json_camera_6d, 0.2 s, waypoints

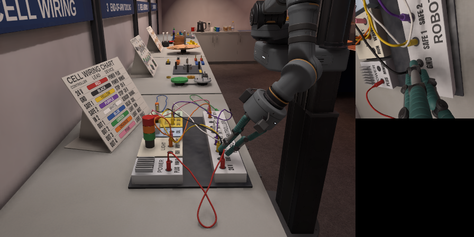R 143 88 829, -53 67 51, 78 16 61, 16. Base. Camera 475, -2 -93 -37
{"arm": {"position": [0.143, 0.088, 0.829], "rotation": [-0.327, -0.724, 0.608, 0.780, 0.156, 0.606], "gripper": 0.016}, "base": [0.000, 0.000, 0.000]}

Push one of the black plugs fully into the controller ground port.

{"arm": {"position": [0.143, 0.093, 0.831], "rotation": [-0.328, -0.722, 0.609, 0.780, 0.156, 0.606], "gripper": 0.007}, "base": [0.000, 0.000, 0.000]}
